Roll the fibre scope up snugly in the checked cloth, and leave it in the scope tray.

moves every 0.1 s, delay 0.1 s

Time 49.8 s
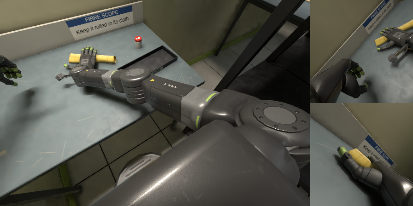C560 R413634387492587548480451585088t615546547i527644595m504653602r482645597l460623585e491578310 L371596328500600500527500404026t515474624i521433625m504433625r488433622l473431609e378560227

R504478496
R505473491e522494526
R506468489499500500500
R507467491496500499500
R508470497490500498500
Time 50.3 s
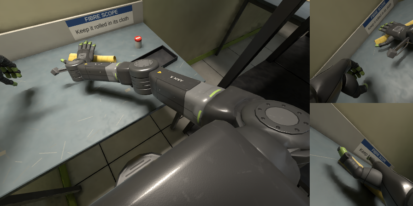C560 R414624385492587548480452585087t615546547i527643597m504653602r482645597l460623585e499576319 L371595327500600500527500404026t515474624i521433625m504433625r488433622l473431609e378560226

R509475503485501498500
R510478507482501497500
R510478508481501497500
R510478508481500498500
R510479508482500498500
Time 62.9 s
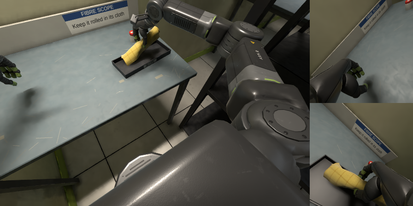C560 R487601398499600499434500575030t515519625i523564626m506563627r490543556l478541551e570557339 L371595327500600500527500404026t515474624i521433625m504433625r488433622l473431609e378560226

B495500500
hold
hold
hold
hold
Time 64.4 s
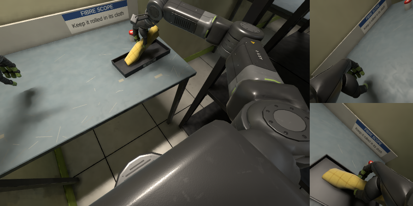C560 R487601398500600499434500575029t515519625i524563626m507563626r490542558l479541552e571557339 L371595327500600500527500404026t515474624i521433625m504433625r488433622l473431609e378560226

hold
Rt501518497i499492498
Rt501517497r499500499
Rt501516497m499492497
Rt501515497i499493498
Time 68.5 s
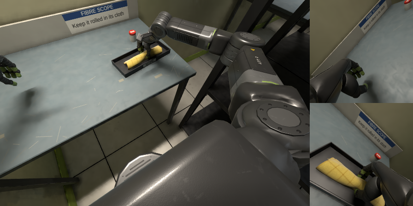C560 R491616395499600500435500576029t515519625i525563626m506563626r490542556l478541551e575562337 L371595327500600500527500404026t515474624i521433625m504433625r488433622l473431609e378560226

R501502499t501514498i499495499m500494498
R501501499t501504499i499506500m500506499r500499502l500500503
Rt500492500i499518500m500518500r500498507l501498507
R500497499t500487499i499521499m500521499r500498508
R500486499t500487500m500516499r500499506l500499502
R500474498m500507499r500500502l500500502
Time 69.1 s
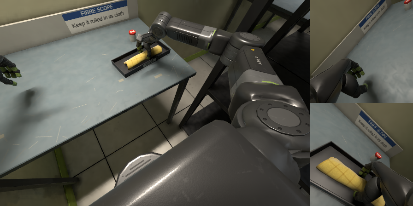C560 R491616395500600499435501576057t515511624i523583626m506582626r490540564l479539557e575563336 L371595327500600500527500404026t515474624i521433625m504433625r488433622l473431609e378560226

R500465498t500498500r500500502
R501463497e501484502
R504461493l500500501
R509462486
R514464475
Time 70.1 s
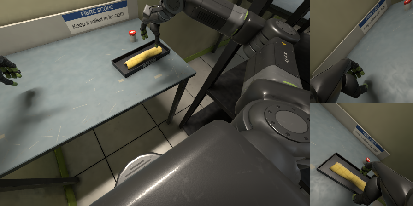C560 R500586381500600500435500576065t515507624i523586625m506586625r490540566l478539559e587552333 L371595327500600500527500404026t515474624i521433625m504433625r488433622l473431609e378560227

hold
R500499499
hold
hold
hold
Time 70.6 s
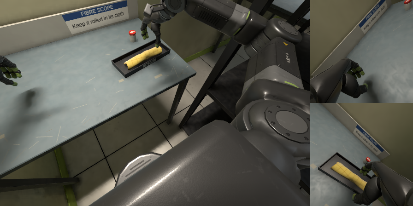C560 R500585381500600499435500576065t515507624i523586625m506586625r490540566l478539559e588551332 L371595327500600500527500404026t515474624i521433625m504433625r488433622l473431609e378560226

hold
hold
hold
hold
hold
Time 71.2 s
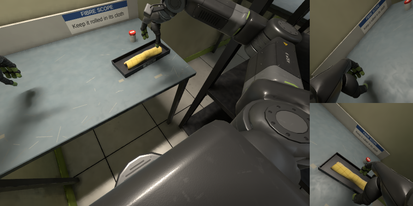C560 R500585381500600499435500576065t515507624i523586625m506586625r490540566l478539559e588551332 L371595327500600500527500404026t515474624i521433625m504433625r488433622l473431609e378560226

done
